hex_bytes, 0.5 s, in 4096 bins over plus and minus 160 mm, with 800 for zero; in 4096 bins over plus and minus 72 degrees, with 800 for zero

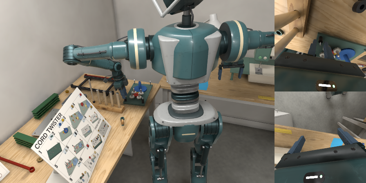R 508 720 1191, 0 100 0, -100 0 -3, 110. L -139 807 1189, 17 98 -4, 22 0 97, 24. Base. Camera 869, -4 55 83, 100 7 0

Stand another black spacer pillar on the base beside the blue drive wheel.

800800800800800800000A079555057FD82F800C76800800800
